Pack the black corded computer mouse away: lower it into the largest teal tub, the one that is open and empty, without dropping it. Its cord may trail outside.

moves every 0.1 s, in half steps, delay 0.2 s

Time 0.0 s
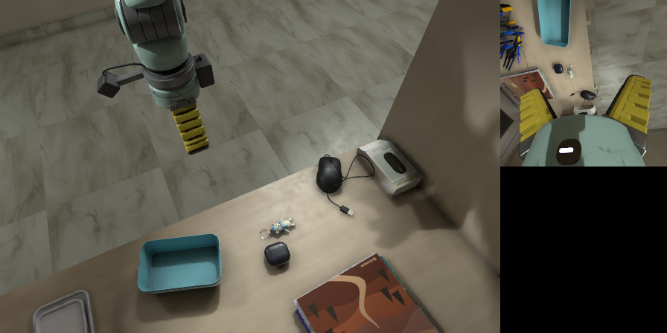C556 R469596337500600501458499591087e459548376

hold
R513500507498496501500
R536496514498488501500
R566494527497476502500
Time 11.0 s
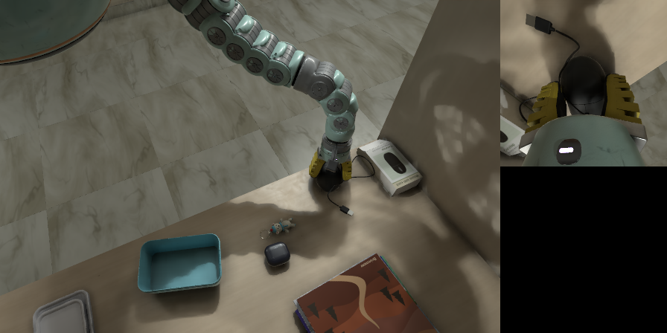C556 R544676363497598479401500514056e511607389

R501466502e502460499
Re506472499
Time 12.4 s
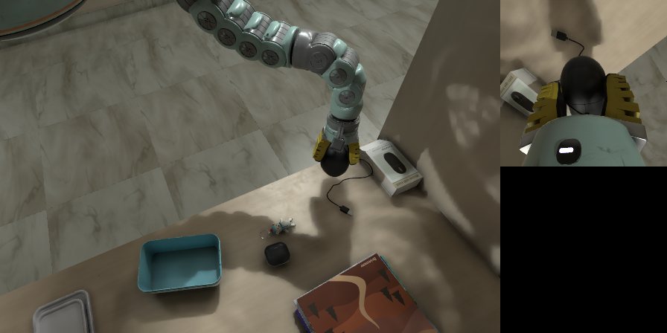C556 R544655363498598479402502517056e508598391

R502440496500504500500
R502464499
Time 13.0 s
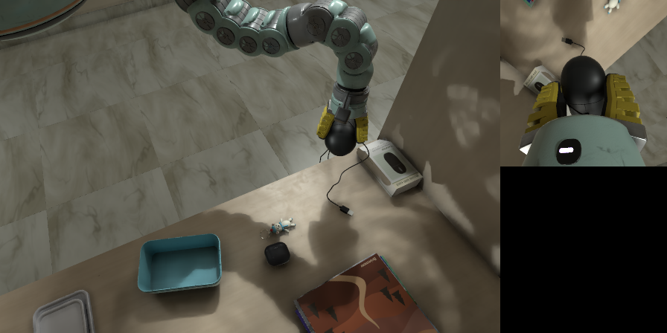C556 R544636363498598479402503522056e509592391

R499466498500504500500e519472530
R498452497499504498500e518462529
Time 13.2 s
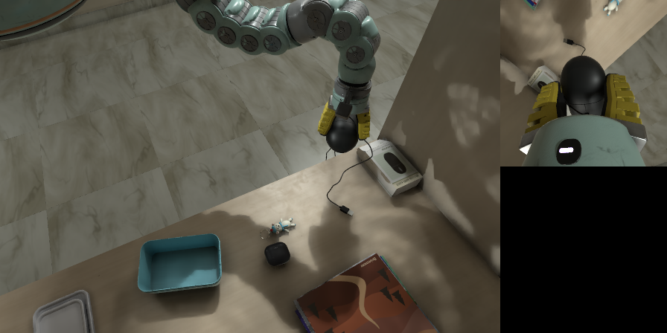C556 R544634363498598479403503523056e511591393

R497438495499506498500e518450524
R494434494499508498500e515442519
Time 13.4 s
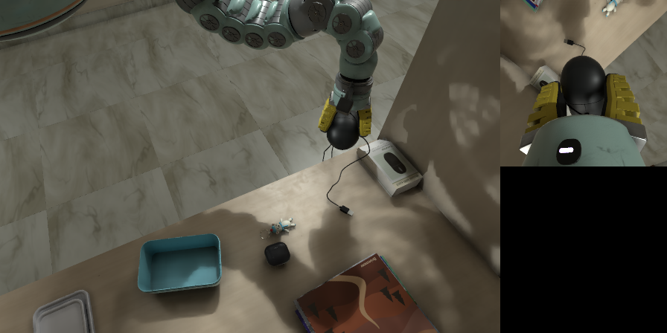C556 R544630363498598479403503524056e512587396

R481428479498514497500
R463422459498522492500
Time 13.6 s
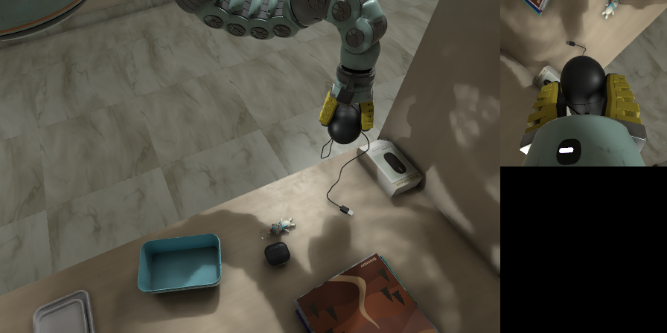C556 R543623362499598479403504526056e514582398

R446424441497530490500
R438430434497534490500
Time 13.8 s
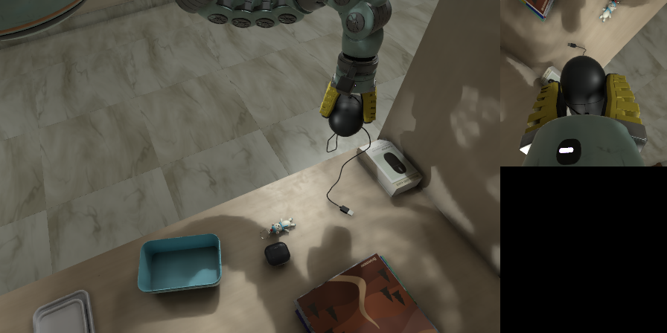C556 R541616360500598478405506530056e514576398

R428448433497534490500
R419466433497532490500
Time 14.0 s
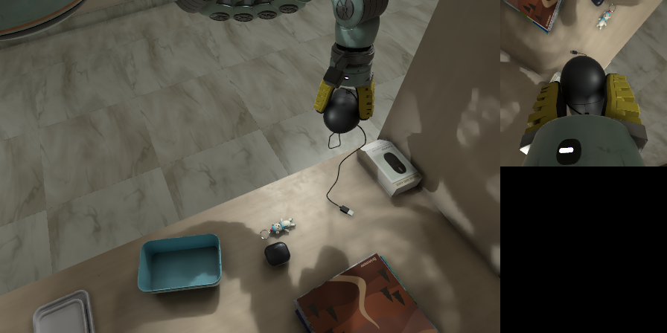C556 R536608354501597477409511540056e513570396

R410484434497530490500
R406494436495528491500
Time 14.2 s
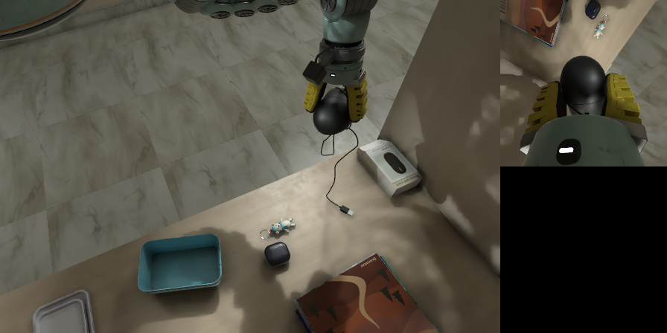C556 R528603348502597476415514550056e511568393

R405500437495528491500
R406502439495530491500
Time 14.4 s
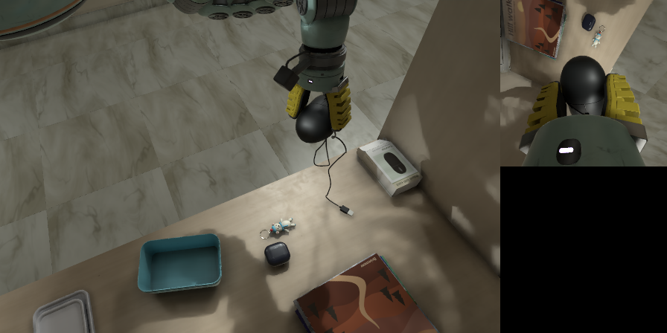C556 R519602341503597475421518559056e509568389

R406502439497528490500
R406504439497528490500
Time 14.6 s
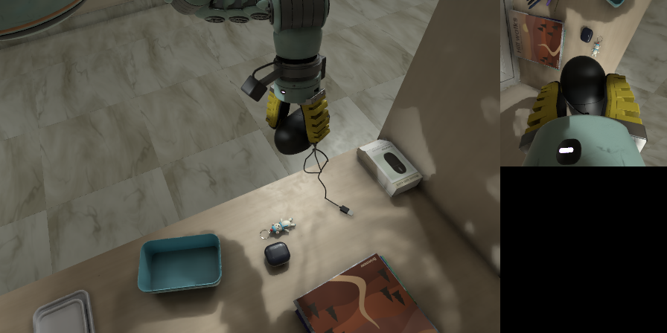C556 R510602335504596473428521566056e505569384

R408522444497528490500e452514451
R418546452496526493500e452526463
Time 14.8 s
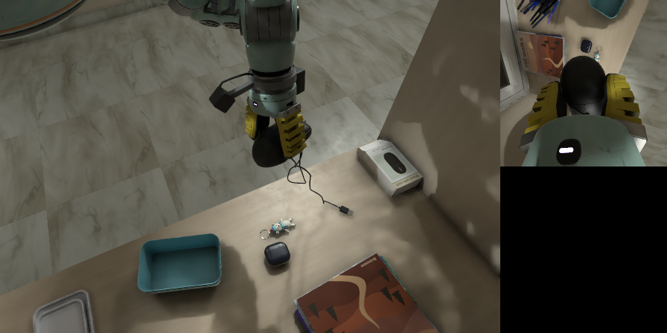C556 R500603329505596472435524572056e501570378

R426568462498524492500
R432578465496522493500
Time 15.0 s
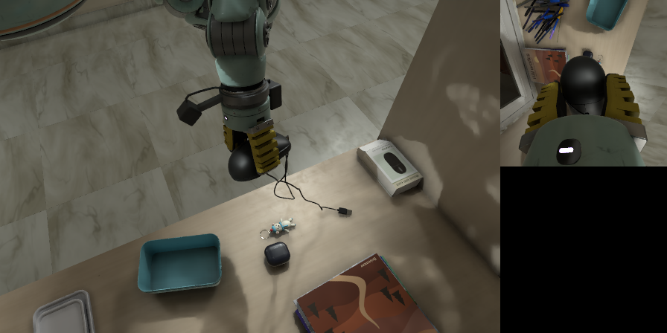C556 R491605323505595470444527578056e496572374

R436584467495522491500
R438586468495522491500
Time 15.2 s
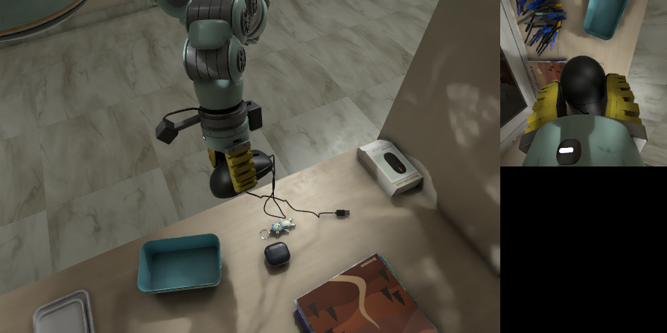C556 R484613319505595470451529582056e490577371

R438586468497520490500e439562486
R437586469498520492500
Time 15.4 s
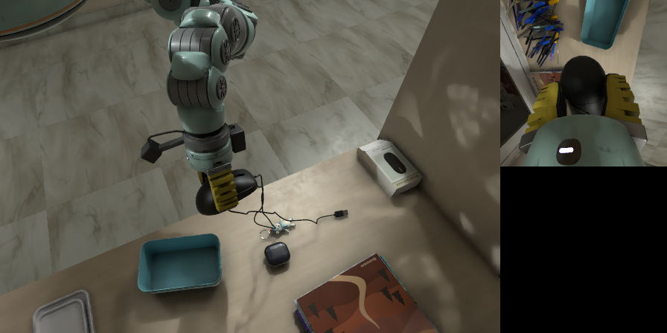C556 R477622315505595468458531585056e485583370

R437584469496520493500e433562483
R438584468495522491500e428562486
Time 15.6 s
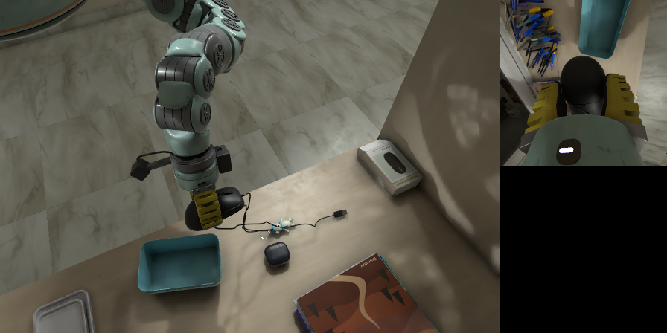C556 R471630312505594467465532588056e478589367

R440584472495520491500e424562488
R443580472497520490500e424552488
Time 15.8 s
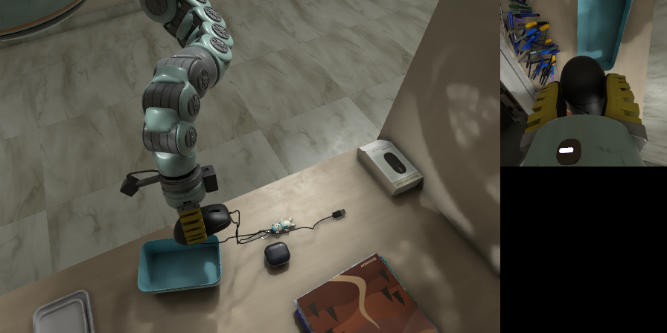C556 R465639309505594466472534590056e471595366

R453570478496516493500e432544490
R465562483497514495500e445532492
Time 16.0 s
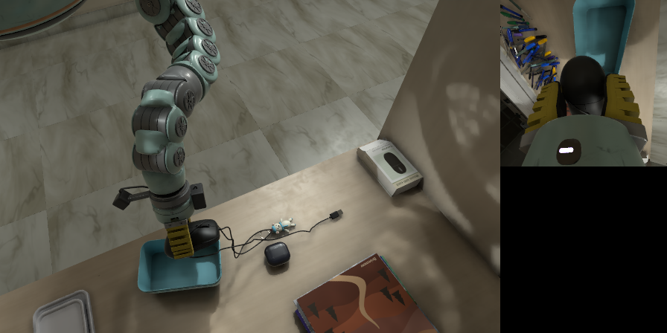C556 R458648306505593465480535591056e463600364

R478550489498508497500e460524495
R487538493498506497500e472516495
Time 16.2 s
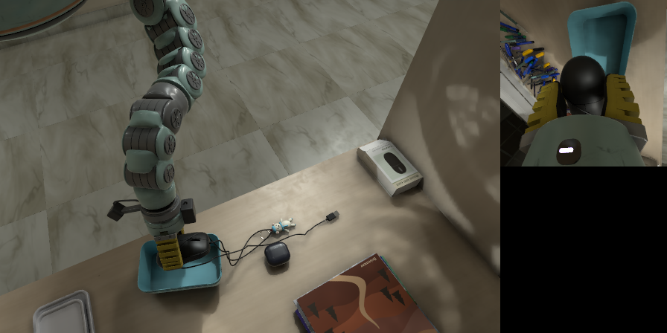C556 R453654303504593464486537592056e457604363

R494522497e486508499
Re495504498
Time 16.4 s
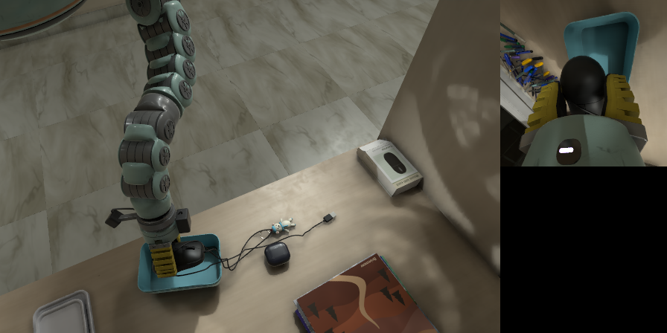C556 R451660303504593463489537592056e454606362

hold
hold
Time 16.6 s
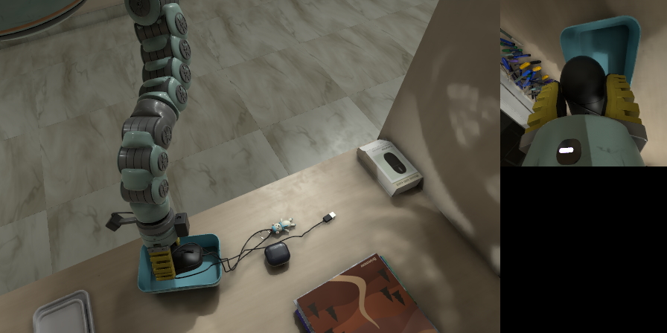C556 R450662302505593463490538592056e453606362

hold
R500502500
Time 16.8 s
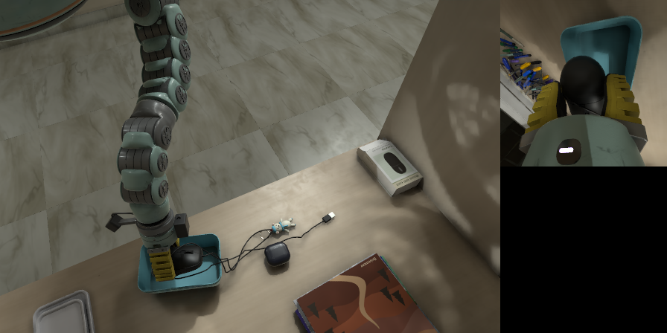C556 R451661302505593463490537592056e453606362

R500506500
R500510500501502502500
R499510498
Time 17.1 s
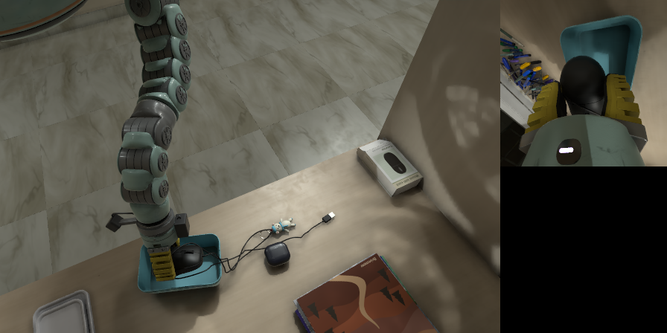C556 R451662302505593463490538592056e453606362

R500512500
R500512500e489506501
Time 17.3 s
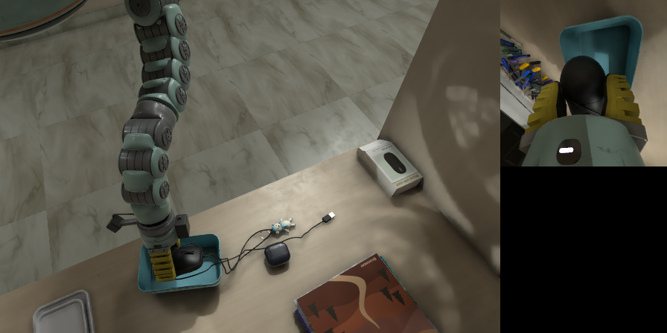C556 R451663302504593463490537592056e453606361

R500512500e489506501
R499510498e491504500
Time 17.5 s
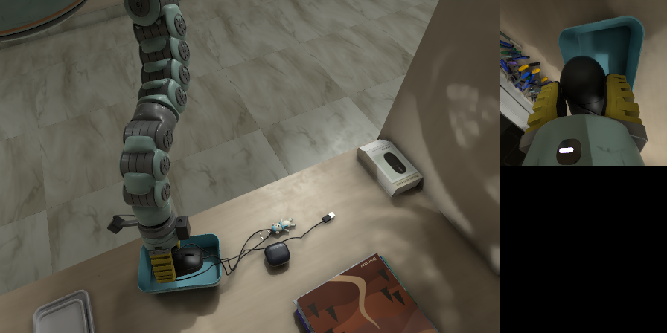C556 R451664302504593463490537592056e452607361

R500512500
R500510500
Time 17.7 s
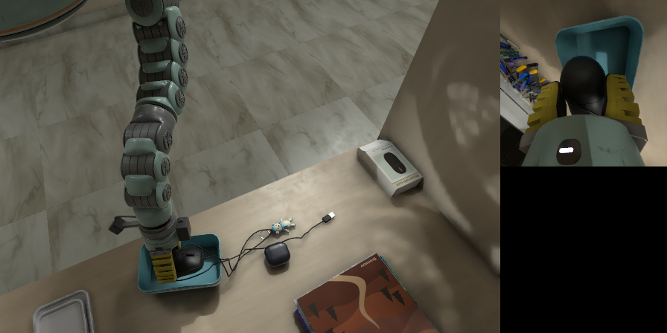C556 R450665302504593463490537592056e451607361

R503510501
R501510502
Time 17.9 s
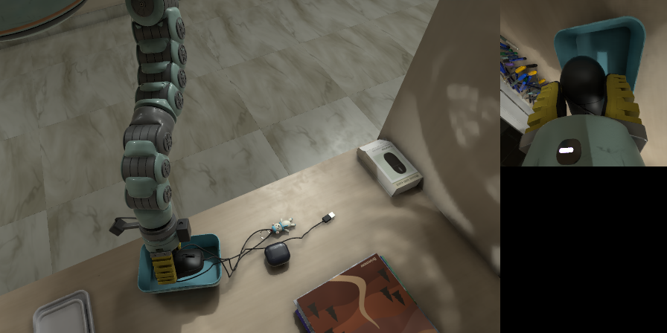C556 R450667302504593463490537592056e451607361

R501512502
R499512498
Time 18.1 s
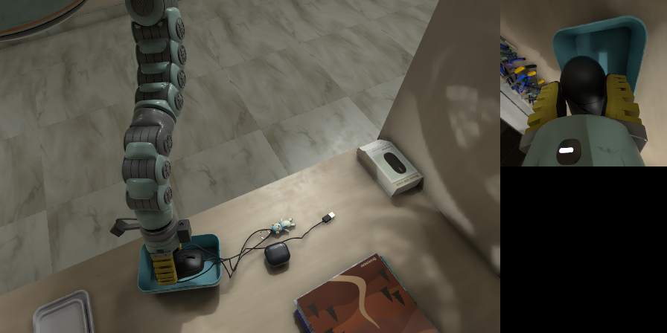C556 R451668302504593463490537592056e451608361

R499510498
R499508498
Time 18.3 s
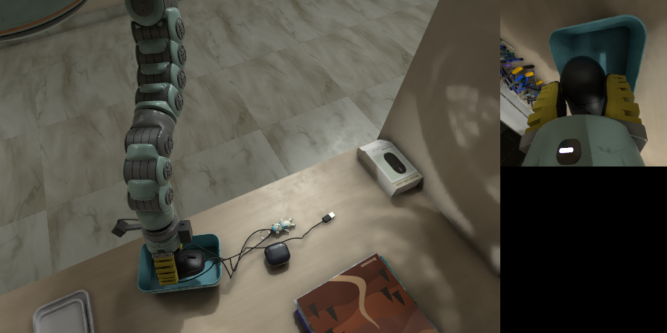C556 R451669302504593463490537592056e451608360

R500510500
R500512500
